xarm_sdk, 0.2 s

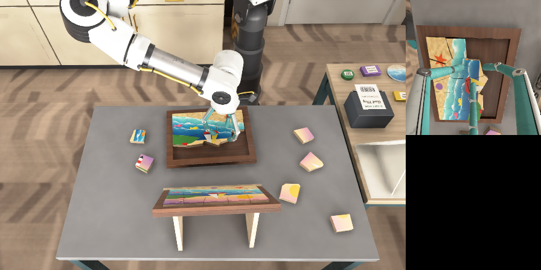R 287 -323 865, 0 0 -100, 55 -84 -1, 47, tips 0 -30 200, 27 15 200, -26 14 199. Base. Camera 767 -687 1734, -48 29 -83, 53 85 -2
arm.set_servo_cartesian([287.5, -323.3, 865.4, -179.7, 0.1, 33.2])
arm.set_gripper_position(230)
arm.move_thumb(0.0, -30.4, 199.7)
arm.move_index(26.6, 14.6, 200.0)
arm.move_middle(-25.8, 14.2, 199.5)
base.move(0.0, 0.0, 0.0)

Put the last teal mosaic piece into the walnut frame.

arm.set_servo_cartesian([275.6, -341.4, 880.3, -180.1, 0.3, 29.7])
arm.set_gripper_position(248)
arm.move_thumb(0.0, -32.4, 199.7)
arm.move_index(28.6, 15.6, 200.0)
arm.move_middle(-27.8, 16.2, 199.5)
base.move(-0.1, 0.0, 0.0)
